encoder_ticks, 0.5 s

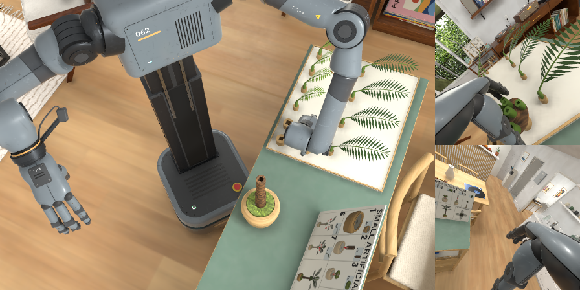R joints -7 73 41 120 -101 92 -163, 423 -361 556, 0 0 -100, 100 0 0, 96, tips 17 -13 122, 29 106 123, 6 107 125, -18 107 121. L joints 72 52 -125 87 -91 68 1, 353 318 102, 0 1 -100, 64 -77 0, 93, tips 17 8 123, 29 -101 125, 6 -102 125, -13 -40 66. Torso joints 938. Base. Camera 867 -143 1417, -43 12 -89, 42 90 -8
1964,2876,2520,3415,897,3099,188,96,17,-13,122,29,106,123,6,107,125,-18,107,121,2871,2637,627,3034,1008,2823,2061,93,17,8,123,29,-101,125,6,-102,125,-13,-40,66,938,0,0,2048

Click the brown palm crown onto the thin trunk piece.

1964,2876,2519,3415,897,3099,188,96,17,-13,122,29,106,124,6,107,125,-18,107,121,2871,2638,627,3036,1007,2822,2062,73,17,-5,124,28,-89,125,6,-91,125,-13,-40,66,938,0,0,2048
